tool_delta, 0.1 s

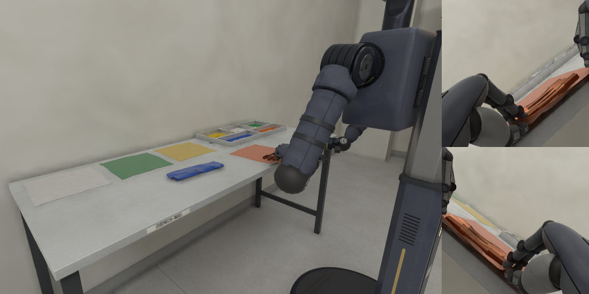R 390 387 1216, -70 67 23, -64 -74 22, 0, tips 14 39 124, 23 49 125, 6 49 126, -10 43 56, -22 42 51. L 277 386 1097, -27 67 69, 25 74 -63, 0, tips 17 -37 124, 24 -49 125, 6 -46 125, -10 -42 57, -22 -42 52. Base. Camera 1211, 0 29 96, 100 0 0

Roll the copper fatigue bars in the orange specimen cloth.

R498507499512500500500t502513495i498495498m499493496r500500500l501499500 L498494498488500500500t499493498i499504499m500503498r500500500l500500500
